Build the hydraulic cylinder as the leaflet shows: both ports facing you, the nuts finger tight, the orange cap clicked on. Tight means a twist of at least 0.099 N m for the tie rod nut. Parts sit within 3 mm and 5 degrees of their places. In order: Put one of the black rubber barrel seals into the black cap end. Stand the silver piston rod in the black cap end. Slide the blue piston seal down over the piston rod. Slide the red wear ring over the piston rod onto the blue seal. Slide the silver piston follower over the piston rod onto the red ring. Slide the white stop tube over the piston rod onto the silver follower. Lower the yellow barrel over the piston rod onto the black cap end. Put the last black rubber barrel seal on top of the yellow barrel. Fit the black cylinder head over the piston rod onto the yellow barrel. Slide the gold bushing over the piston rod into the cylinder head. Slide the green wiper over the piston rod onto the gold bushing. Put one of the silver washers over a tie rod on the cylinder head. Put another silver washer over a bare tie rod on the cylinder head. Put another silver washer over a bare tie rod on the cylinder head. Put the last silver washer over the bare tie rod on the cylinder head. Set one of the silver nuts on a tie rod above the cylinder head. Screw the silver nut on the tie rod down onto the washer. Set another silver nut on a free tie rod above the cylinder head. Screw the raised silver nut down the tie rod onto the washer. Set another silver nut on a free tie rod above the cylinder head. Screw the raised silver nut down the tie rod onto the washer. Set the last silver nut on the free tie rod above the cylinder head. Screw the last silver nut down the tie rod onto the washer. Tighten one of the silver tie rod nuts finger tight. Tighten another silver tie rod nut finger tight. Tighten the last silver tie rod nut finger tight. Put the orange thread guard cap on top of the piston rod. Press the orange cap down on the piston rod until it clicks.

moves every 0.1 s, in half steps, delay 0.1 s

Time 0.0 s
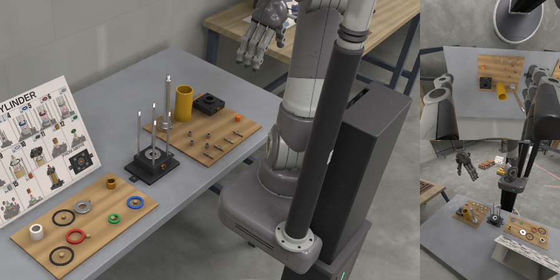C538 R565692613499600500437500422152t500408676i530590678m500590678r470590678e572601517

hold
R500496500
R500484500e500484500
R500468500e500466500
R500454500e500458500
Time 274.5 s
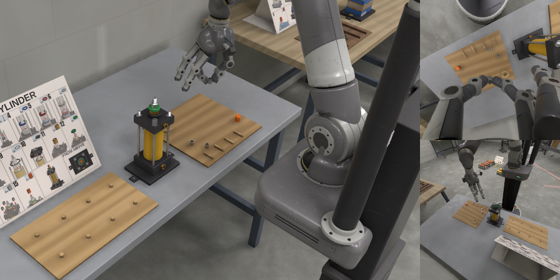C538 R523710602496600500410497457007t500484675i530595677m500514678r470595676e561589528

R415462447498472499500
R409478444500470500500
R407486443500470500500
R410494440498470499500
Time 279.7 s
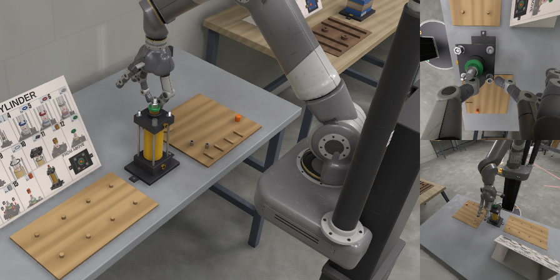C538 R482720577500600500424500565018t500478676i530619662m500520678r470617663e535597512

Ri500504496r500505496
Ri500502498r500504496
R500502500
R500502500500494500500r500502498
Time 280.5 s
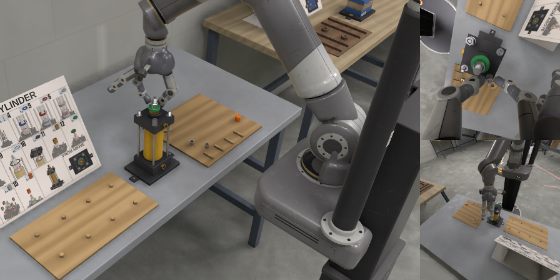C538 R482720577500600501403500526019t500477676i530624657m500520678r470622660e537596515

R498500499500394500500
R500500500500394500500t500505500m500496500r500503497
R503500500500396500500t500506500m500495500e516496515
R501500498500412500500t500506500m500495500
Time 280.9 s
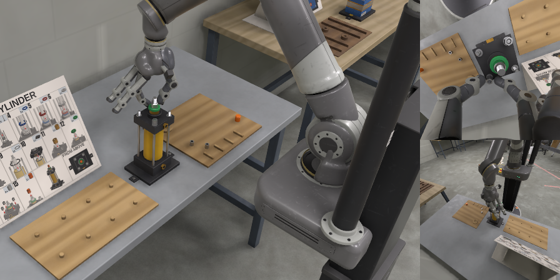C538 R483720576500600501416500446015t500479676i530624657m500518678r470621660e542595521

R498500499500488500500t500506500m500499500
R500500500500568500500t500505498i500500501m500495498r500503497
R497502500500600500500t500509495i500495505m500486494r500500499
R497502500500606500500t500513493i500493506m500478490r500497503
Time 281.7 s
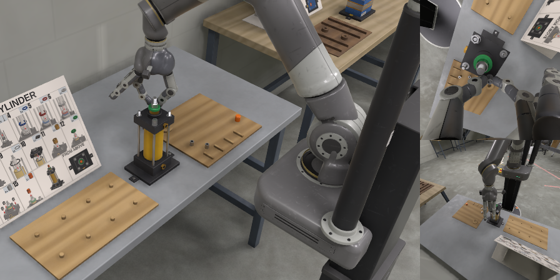C538 R482720576501600501406500534007t500483676i530615665m500514677r470614666e538596516

R500498500500514500500t500498500i500506495m500503500
R500500500500432500500t500497500m500504500
R502500501500398500500t500497500
R500500500500394500500
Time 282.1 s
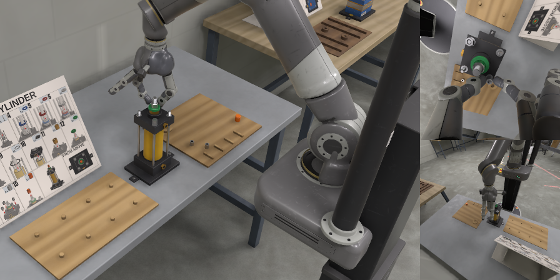C538 R482720576501600501404500526014t500480676i530620661m500517677r470618663e537596515

R501500498500394500500
R501500498500396500500t500505500i500504496m500497501r500506494
R501500498500396500500t500506500
R501500498500410500500i500503497m500496500e513496513
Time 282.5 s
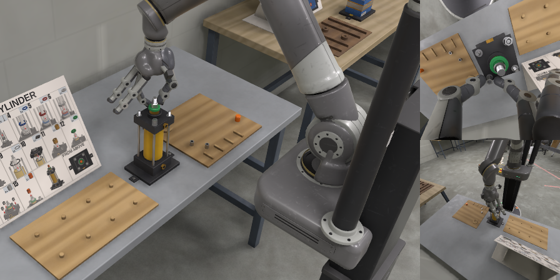C538 R483720576500600501415500447014t500480676i530622660m500517678r470620662e542595521

R500500500500488500500t500500499m500494500
R498500499500568500500t500504498m500494498
R499500502500600500500t500510496i500500499m500487494r500502498
R500500503500606500500t500515494i500496503m500481490r500498501
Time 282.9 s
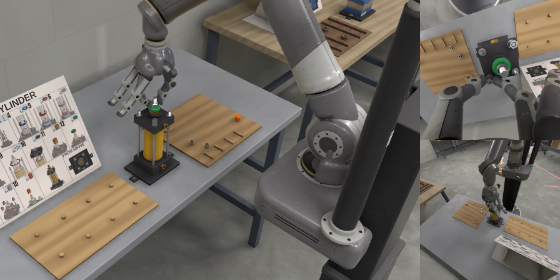C538 R483720576500600501411500454009t500482676i530621660m500514678r470619662e542595521

R502500501500606500500t500515494i500494505m500480490r500495504
R500498503500604500500t500511496m500484494
R500498503500604500500t500503499i500503498m500495498r500503498e477508471
R500498503502590501500t500499500i500505496m500501500r500506495
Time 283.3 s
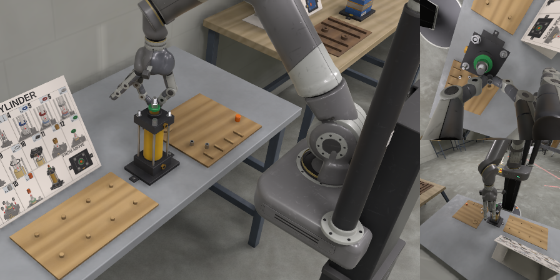C538 R482720576501600500406500534007t500483676i530614666m500514678r470612668e538596516

R502500501500514500500t500497500m500502500
R500500500500432500500t500497500m500503500
R500500500500398500500t500496500m500503500r500504497
R501500498500394500500m500503500
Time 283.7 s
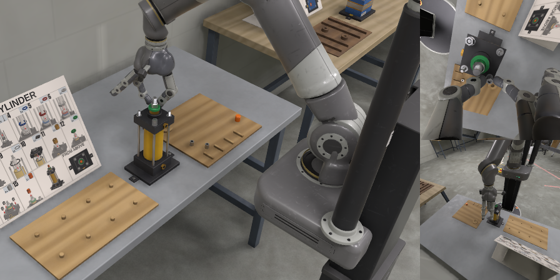C538 R482720576500600501404500526014t500480676i530616665m500517678r470613666e537596515

R500500497500394500500
R500498500500394500500t500505500i500509492m500496500r500509492
R500498500500396500500m500495500
R501500498500412500500t500506500m500495500
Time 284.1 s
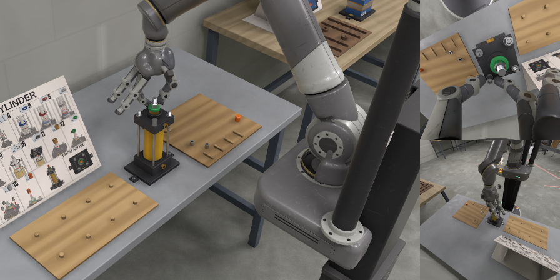C538 R483720576500600501415500447014t500480676i530619662m500517678r470620662e542595521

R501502498500486500500t500503500m500499500e498500496
R498500499500568500500t500505498i500503497m500492497r500503498
R498500499500602500500t500510495i500499501m500483492r500499501
R500500500500606500500t500514493i500495504m500478489r500494505
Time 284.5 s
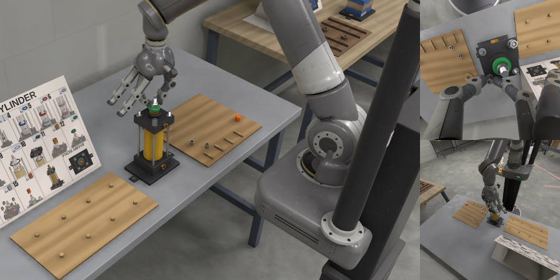C538 R483720576500600501411500454009t500482676i530620661m500515678r470622659e542595521

R499500502500604500500i500493506m500480491r500492506
R499500502500604500500t500511496i500495504m500484494r500495504
R500498503500606500500t500503499i500501499m500495498r500502498
R500498503500598500500t500499500i500505496m500501500r500506495e476506473
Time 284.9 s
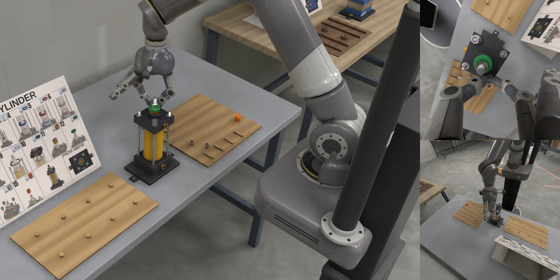C538 R482720576500600501406500534007t500483676i530614666m500514677r470615665e538596516

R502500501500558500500t500498500m500502500
R502500501500518500500t500497500m500503500
Rt500497500m500503500
Rm500503500
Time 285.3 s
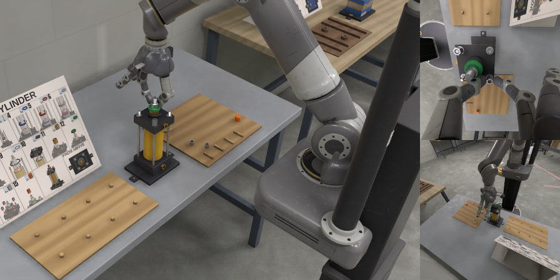C538 R482720577501600500425500566013t500480676i530618663m500517678r470621660e535597512

R498500499500492500500i500503497r500502499
R498500499500454500500i500505496m500502500r500503498
R500500500500414500500t500499500r500503498
R501500498500398500500
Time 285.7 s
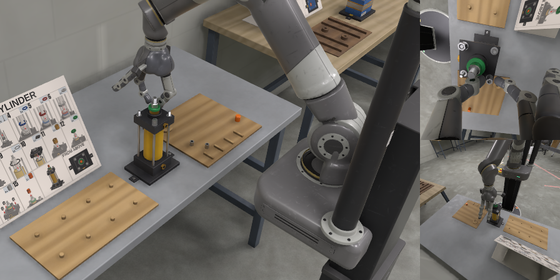C538 R482720576500600500411500545018t500478676i530619662m500519678r470623658e536597514

R501500498500396500500i500505496r500501499
R500500500500394500500
R500500500500394500500t500505500m500497501
R501500498500396500500m500496501
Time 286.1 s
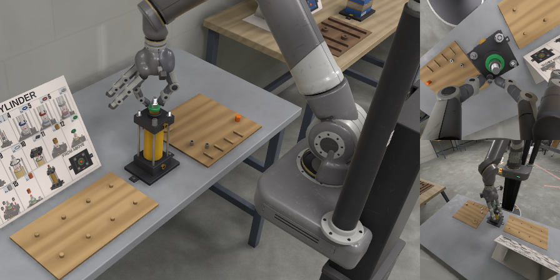C538 R482720576500600501406500465019t500478676i530624658m500520678r470624657e541595520

R501498498500412500500t500506500m500495500
R501500498500488500500t500506500m500494500e498500496
R498500499500568500500t500503499m500495498
R497500500500600500500t500507496i500497503m500487494r500497503
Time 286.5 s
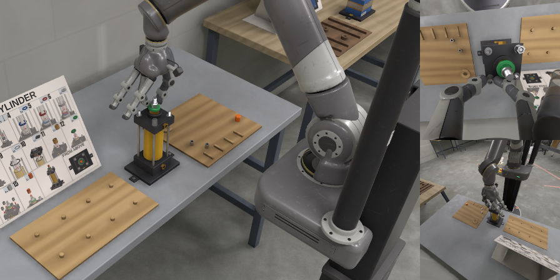C538 R483720576500600501422500437010t500483677i530624657m500517679r470624657e543595522

R499500502500606500500t500512494i500493506m500480491r500493506
R502500501500606500500t500515493i500493506m500480490r500493506
R500498500500604500500t500510496m500485494
R500498503500604500500t500503499i500502498m500495498r500502498
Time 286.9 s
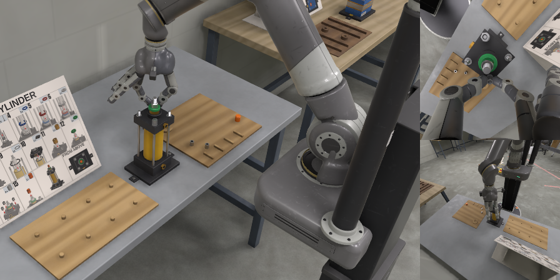C538 R482720576500600501401500514007t500483675i530618663m500514677r470618663e539596517

R500498503500590500500t500499500i500505496m500501500r500505496e479508475
R500498500500514500500t500498500m500503500
R498500499500432500500t500497500m500504500
R500500500500398500500t500497500
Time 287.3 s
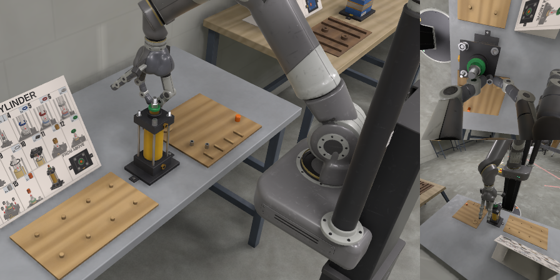C538 R482720576501600500411500545012t500481676i530623659m500516678r470623659e536597514

R501500498500394500500t500497500
R501500498502396501500
R501498498502396501500t500505500i500502498m500497501r500502498
R503498500500396500500m500496501
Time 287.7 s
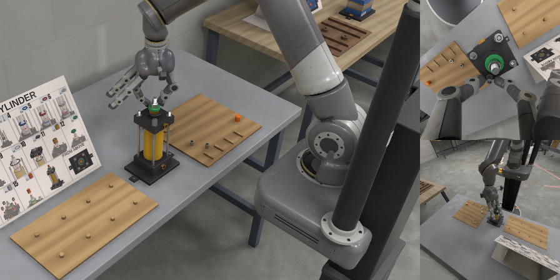C538 R482720576499600501406500466017t500478676i530623659m500519678r470623659e541595519

R500500500500410500500t500506500m500495500
R500502500500486500500t500506500m500497500e496502499
R500502500500568500500t500505498i500499501m500491497r500498501
R497500500500602500500t500509495i500494505m500483492r500493506
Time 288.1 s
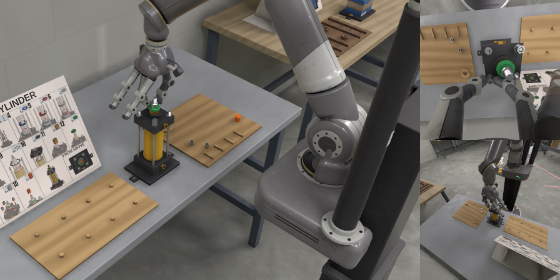C538 R483720576499600501422500437010t500483677i530625657m500516679r470625657e544595522

R497500500498606499500t500514493i500493506m500477489r500493506
R499500502500604500500i500492506r500492506
R500498503500604500500t500511496m500484493r500495503
R500498503500604500500t500504499i500501499m500495498r500501499
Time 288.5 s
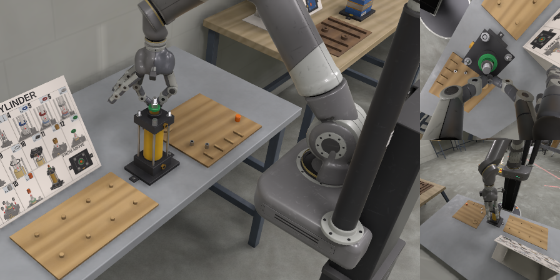C538 R482720576500600501401500514007t500483676i530616664m500514678r470616664e539596517

R500498503500590500500t500499500i500505496m500501500r500506496e477506474
R500498500500514500500t500498500i500505496m500502500
R500500500500434500500t500497500m500503500
R500500500500400500500t500496500m500504500
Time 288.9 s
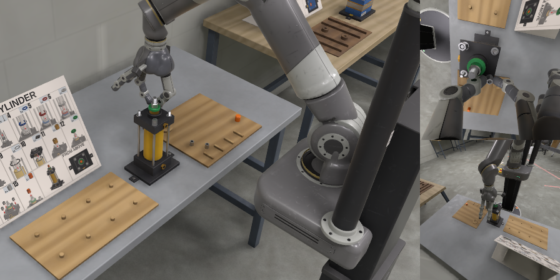C538 R482720576501600500411500545011t500481676i530620661m500516678r470621661e536597514

R501500498500394500500
R500500497500394500500i500501499r500500499
R501500498500394500500t500506500i500504497m500495500r500504496
R503500500500394500500i500504497m500495500
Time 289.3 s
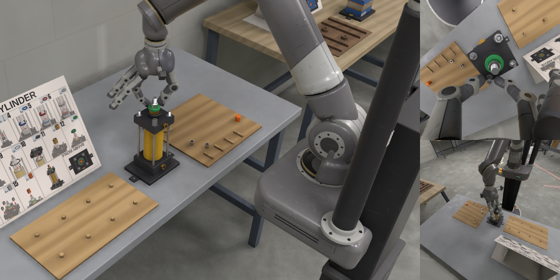C538 R482720576500600501406500465018t500478676i530621660m500519678r470620661e541595519

R500500500500412500500m500495500
R500500500500488500500t500502499m500499499
R500500500500566500500t500506497i500498501m500491496r500498502e485502480
R498502499500602500500t500511495i500495505m500483492r500494505
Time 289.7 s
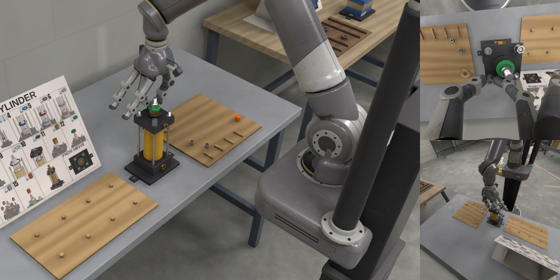C538 R483720576500600501422500437010t500482676i530625657m500516678r470624657e544595523

R497500500500606500500t500514494i500493506m500477490r500493506
R499498502500604500500i500492506m500479491r500492506
R500500503500606500500t500510496i500495504m500485494r500495504
R500500503500606500500t500504499i500502498m500495498r500501499
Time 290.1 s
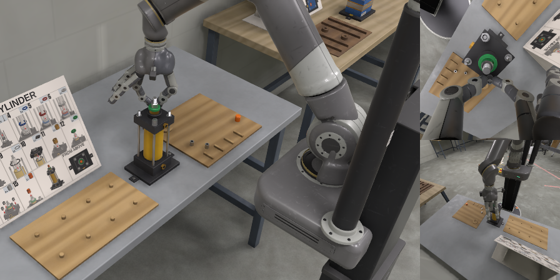C538 R482720576501600501401500514007t500483676i530616664m500514677r470616664e539596518

R500498503500596500500t500499500i500506495m500501500r500505496e479508472
R502498501500558500500t500498500i500505496m500502500
R502500501t500497500m500503500
Rt500497500m500503500
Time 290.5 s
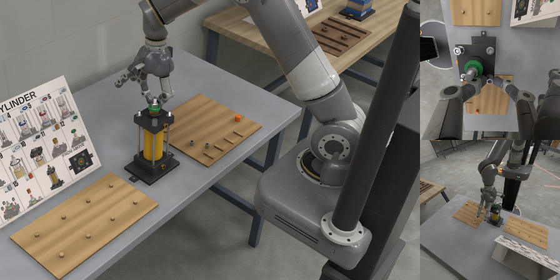C538 R482720576501600500425500566012t500481676i530621660m500516678r470620661e535597513

hold
R498500499500492500500i500501499r500502499
R498500499500454500500i500502498m500501500r500503498
R500500500502414501500i500503498m500501500r500503498
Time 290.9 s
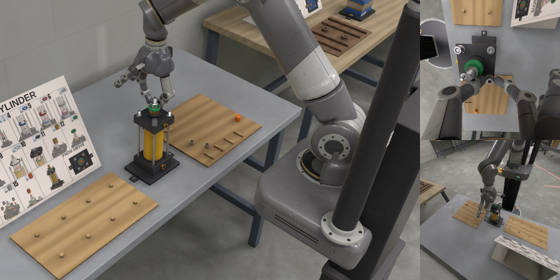C538 R482720577501600500420500560017t500478676i530622659m500519678r470622659e535597513

R501498498502398501500m500501500
R500498497500396500500m500501500r500501499
R498500499500396500500r500501499
R500500500500396500500t500505499m500496500
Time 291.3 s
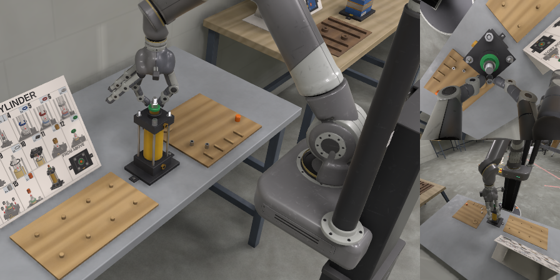C538 R482720576500600501401500485018t500478676i530624657m500520678r470624658e540596518

R503500500500396500500t500506499
R501500498500410500500t500506500m500496500
R500500500500486500500t500499500m500495500e497500497
R500500500500568500500t500503499m500496499
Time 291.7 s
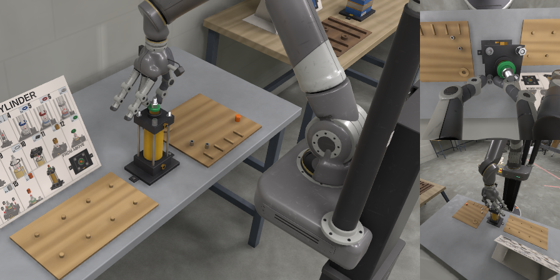C538 R483720577499600501432500427011t500482676i530624657m500517678r470625657e544595523

R498502499501602498500t500508497i500496503m500487495r500496504
R500502500500606500500t500514494i500493506m500482491r500493506
R500500503500604500500t500514494i500492506m500481491r500493506
R500500503500604500500t500510496i500495504m500486494
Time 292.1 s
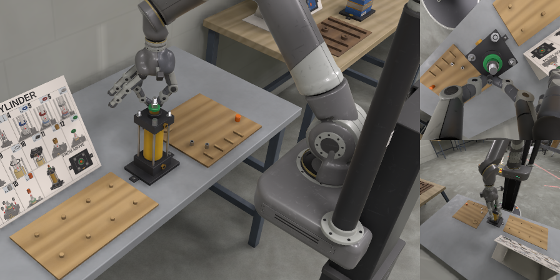C538 R482720576500600501400500494007t500483675i530620661m500514677r470620661e540595519

R500498503500606500500t500503499i500502499m500495498r500502499
R502498501500590500500t500498500i500505496m500501500r500505496
R502498501500512500500t500497500m500502500e493502492
R500500500500432500500t500496500m500503500
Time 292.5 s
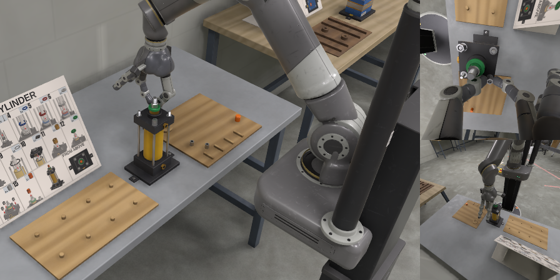C538 R482720576501600501418500557010t500481676i530620661m500516678r470621661e536597514

R500500500500400500500m500503500
R500500500500394500500
R500500497500394500500i500501499
R500500497500396500500t500504500i500504497m500496500r500502498
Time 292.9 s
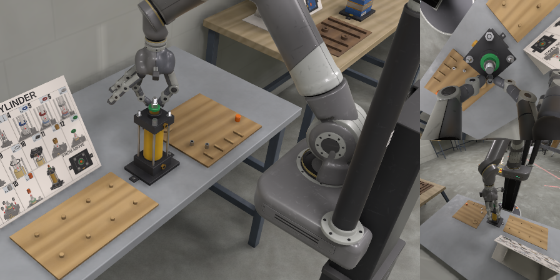C538 R482720576500600501401500485017t500478676i530621660m500519678r470622659e539596518

R501500498500396500500t500505500
R502500501500410500500m500496500r500502498
R500500500500488500500t500500501m500499500
R500500500500568500500t500504498i500498501m500492497r500502498e484502482
